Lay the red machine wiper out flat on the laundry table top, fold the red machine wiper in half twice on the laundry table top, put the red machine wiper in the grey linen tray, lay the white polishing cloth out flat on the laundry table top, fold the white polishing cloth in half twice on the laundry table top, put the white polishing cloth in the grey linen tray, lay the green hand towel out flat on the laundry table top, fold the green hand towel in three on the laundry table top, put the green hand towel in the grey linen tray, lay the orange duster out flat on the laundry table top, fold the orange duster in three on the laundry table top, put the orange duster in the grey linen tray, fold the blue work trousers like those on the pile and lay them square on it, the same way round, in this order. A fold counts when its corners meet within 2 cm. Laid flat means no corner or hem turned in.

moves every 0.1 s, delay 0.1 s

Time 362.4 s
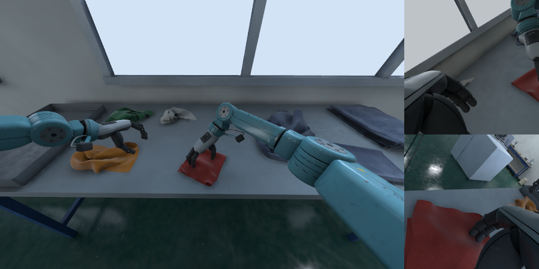C540 R501611341499600500410499456072t515503624i521591625m504591625e564560299 L441585339534593512459526412051t515486624i521420625m504419625e374522259 E500540

R498503495500485499500
R498503496500485498500t500499501
R499503496500485498500
R499503494500486498500m500501501
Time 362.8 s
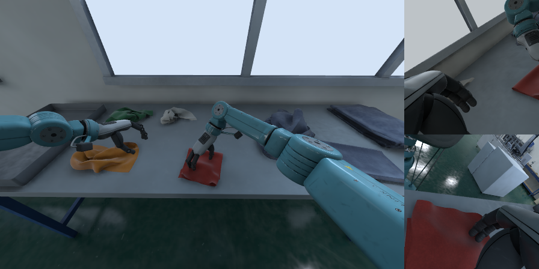C540 R500611339499600500422499437073t515503624i521591625m504591625e554557299 L441585339534593512459526412051t515486624i521420625m504419625e374522259 E500540

R499503489500491499500
R499503484
R500503481
R501503480m500502500e523506499
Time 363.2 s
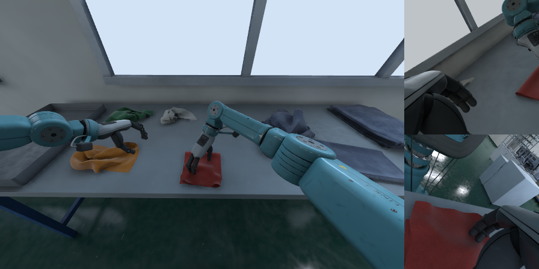C540 R499611335499600500429499429073t515502625i521591625m504590626e555558299 L441585339534593512459526412051t515486624i521420625m504419625e374522259 E500540

R501503480
R501503480
R501503480
R501503482
